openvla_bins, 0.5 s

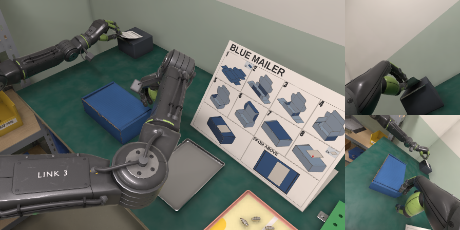R -60 -26 870, -1 72 70, -56 -58 59, 33, tips 14 23 124, 24 71 125, 6 71 125, -10 40 66, -22 39 60. L -229 -338 1219, 61 -6 79, -35 87 34, 0, tips 15 -42 124, 24 -53 125, 6 -53 124, -10 -40 57, -21 -40 52. Base. Camera 1506, 0 -73 -69

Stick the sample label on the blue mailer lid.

128 128 128 128 128 128 88 128 128 128 128 128 128 128 128 128 128 128 128 128 128 128 111 109 88 128 128 127 0 128 128 128 128 128 128 128 128 128 128 127 127 128 128 128 128 128 128
